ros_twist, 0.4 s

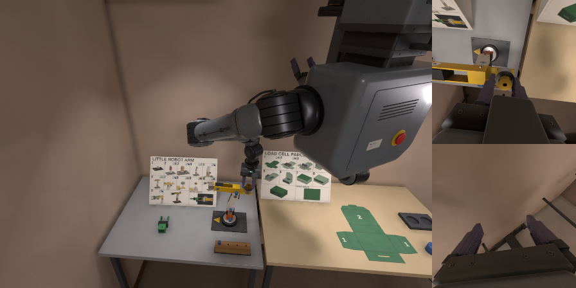R 502 -247 841, 68 0 73, 0 100 0, 94. L 359 89 278, 2 3 -100, -54 -84 -4, 38. Base. Camera -361 591 1017, 79 -35 -50, -40 -92 1

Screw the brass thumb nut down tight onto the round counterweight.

right_twist: {linear: {x: 0.000, y: 0.000, z: 0.000}, angular: {x: 0.00, y: 0.00, z: 0.00}}
right_gripper: {position: 0.094}
left_twist: {linear: {x: -0.002, y: 0.001, z: -0.001}, angular: {x: -0.02, y: -0.02, z: 1.11}}
left_gripper: {position: 0.020}
cmd_vel: {linear: {x: 0.000, y: 0.000}, angular: {z: 0.000}}
